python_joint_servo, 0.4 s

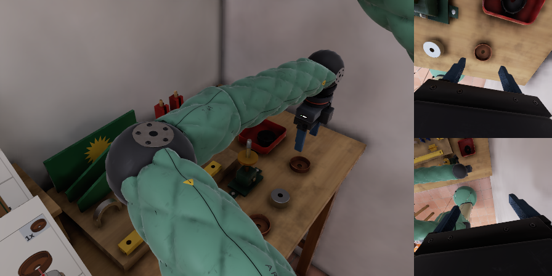R joints 127 -19 69 95 48 115 88, 503 -542 680, 0 0 -100, 0 -100 0, 110. L joints 95 -12 -96 86 -85 83 -84, 570 -409 109, 0 0 -100, -2 -100 0, 75. Torso joints 585. Camera 352 269 668, 50 -59 -64, -77 -64 -2
right.servo_j([2.219, -0.339, 1.202, 1.656, 0.843, 2.008, 1.536])
right.gripper.move(0.110)
left.servo_j([1.663, -0.214, -1.677, 1.501, -1.484, 1.448, -1.460])
left.gripper.move(0.075)
torso.move(0.585)

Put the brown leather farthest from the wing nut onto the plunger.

right.servo_j([2.220, -0.340, 1.201, 1.658, 0.842, 2.008, 1.535])
left.servo_j([1.611, -0.223, -1.729, 1.492, -1.528, 1.404, -1.457])
